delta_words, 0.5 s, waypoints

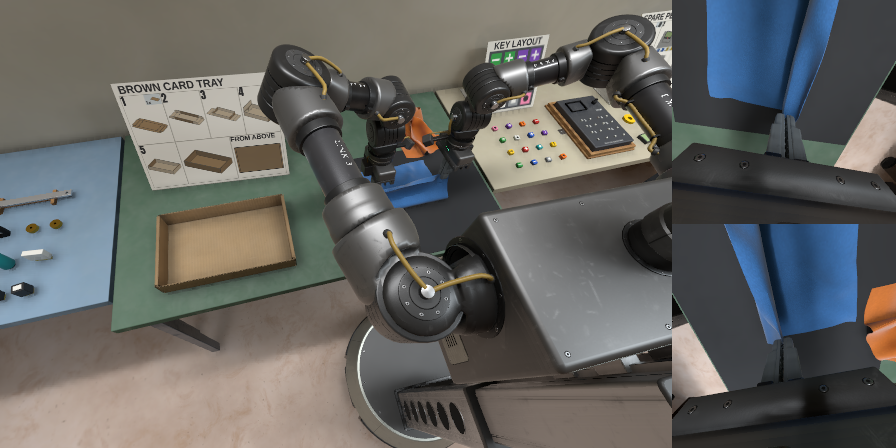R 352 735 582, 2 100 -7, -28 8 96, 2. L 144 735 521, 3 100 -9, 26 -10 -96, 2. Base. Camera 1606, 4 88 48, 100 -4 0

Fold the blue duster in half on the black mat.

R left 16 down 41 away 66 tipnear 2 tipright 1 open 3 L left 17 down 43 away 67 tipnear 3 close 2 B500500500
